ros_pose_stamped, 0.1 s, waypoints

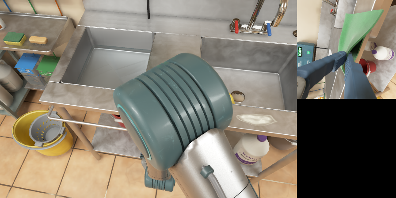R 527 246 918, 91 -3 -41, -41 1 -91, 2. Camera 162 234 1623, 52 13 -85, 17 -98 -4
pose: {position: {x: 0.5267, y: 0.2463, z: 0.9180}, orientation: {x: -0.585, y: 0.604, z: -0.388, w: 0.377}}
gripper: {position: 0.0024}

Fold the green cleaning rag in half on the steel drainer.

pose: {position: {x: 0.5544, y: 0.2525, z: 0.9420}, orientation: {x: -0.569, y: 0.635, z: -0.388, w: 0.350}}
gripper: {position: 0.0000}
